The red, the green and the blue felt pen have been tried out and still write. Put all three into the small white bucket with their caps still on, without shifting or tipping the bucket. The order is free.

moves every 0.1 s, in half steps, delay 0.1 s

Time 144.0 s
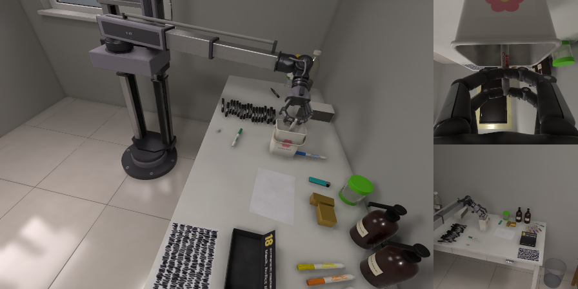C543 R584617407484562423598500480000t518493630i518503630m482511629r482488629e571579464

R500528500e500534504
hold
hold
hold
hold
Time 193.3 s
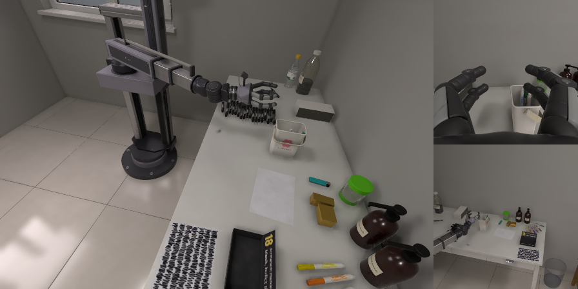C543 R565598432597486479479500402065t518460643i518541642m482541643r482459643e486606460

Rt500499500
R500500500
hold
hold
hold
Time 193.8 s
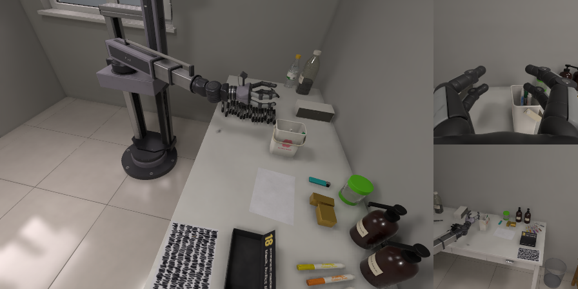C543 R565598432597486479479500402066t518459643i518541642m482541643r482459643e486606460

hold
hold
hold
hold
hold
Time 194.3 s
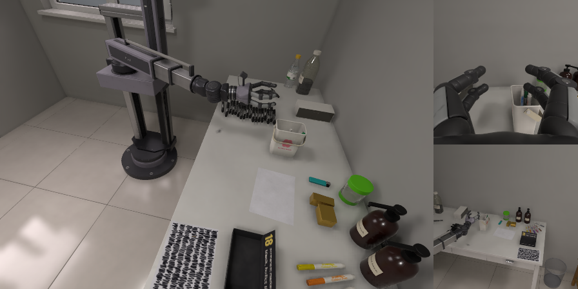C543 R565598432597486479479500402066t518459643i518541642m482541643r482459643e486606460

done
